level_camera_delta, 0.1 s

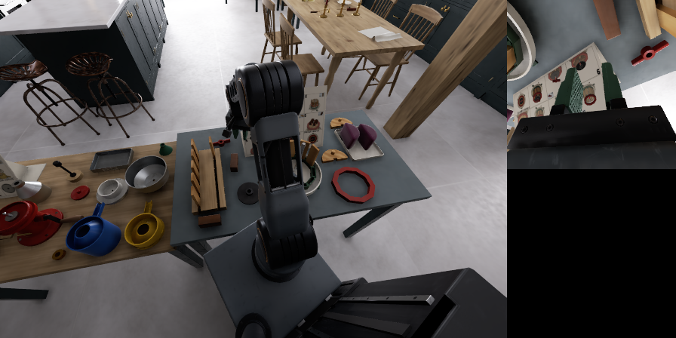R -52 559 566, 0 100 0, -97 0 23, 28. Base. Camera 1522, 0 82 57, 100 0 0

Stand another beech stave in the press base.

R450514511500484500500
